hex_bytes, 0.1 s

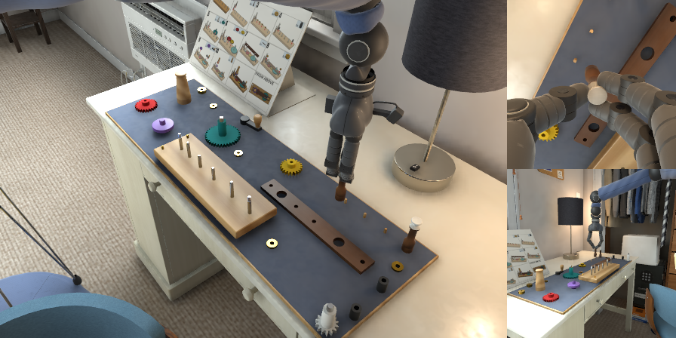R 175 567 648, 1 100 -1, -42 0 -91, 2, tips 0 -13 176, 15 15 178, -15 8 177. Base. Camera 701, -1 66 75, 100 1 0

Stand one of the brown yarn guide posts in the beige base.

6D07A37E77E6806667FF98008008008008008008008007F3800800800
